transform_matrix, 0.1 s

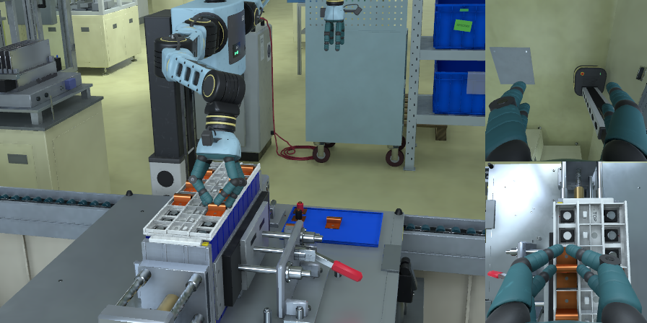R 289 -838 230, 0 -41 -91, -100 0 0, 2, tips 18 -11 128, 19 7 127, -19 24 131, -19 -23 131. L 370 341 338, 0 0 -100, 0 -100 0, 112, tips 19 66 131, 19 -66 131, -19 -66 131, -19 66 131. Base. Camera 666 -2009 734, -25 91 -33, 97 25 -3
right matrix: -0.001 -1.000 0.000 0.289 -0.914 0.001 -0.406 -0.838 0.406 0.000 -0.914 0.230; gripper: 0.002; thumb: 0.018 -0.011 0.128; index: 0.019 0.007 0.127; middle: -0.019 0.024 0.131; ring: -0.019 -0.023 0.131
left matrix: 1.000 0.001 -0.002 0.370 0.001 -1.000 0.000 0.341 -0.002 0.000 -1.000 0.338; gripper: 0.112; thumb: 0.019 0.066 0.131; index: 0.019 -0.066 0.131; middle: -0.019 -0.066 0.131; ring: -0.019 0.066 0.131
base: 0.000 0.000 0.000

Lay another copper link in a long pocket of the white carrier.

right matrix: -0.002 -1.000 -0.001 0.290 -0.914 0.002 -0.406 -0.838 0.406 0.000 -0.914 0.231; gripper: 0.004; thumb: 0.018 -0.012 0.128; index: 0.019 0.009 0.128; middle: -0.019 0.011 0.127; ring: -0.019 -0.010 0.127
left matrix: 1.000 0.001 -0.001 0.370 0.001 -1.000 0.000 0.341 -0.001 0.000 -1.000 0.338
